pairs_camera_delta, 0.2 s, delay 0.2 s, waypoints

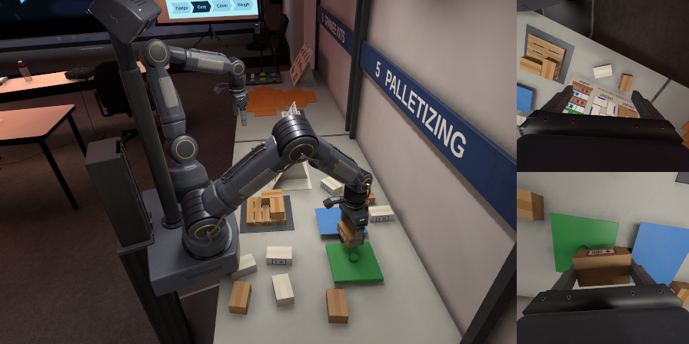R 314 204 1081, 8 82 56, -23 -53 81, 88. L -80 -239 1400, 7 82 57, -34 -51 79, 110. Base. Camera 919, -7 -82 -57

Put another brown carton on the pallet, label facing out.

R: position x=-81 y=-43 z=+55 rotation rx=-0.1 ry=-1.5 rz=-0.5 grip=-10 | L: position x=+0 y=+0 z=+0 rotation rx=+0.0 ry=+0.1 rz=-0.1 | base forward=+0 left=+0 turn_left=+0.0
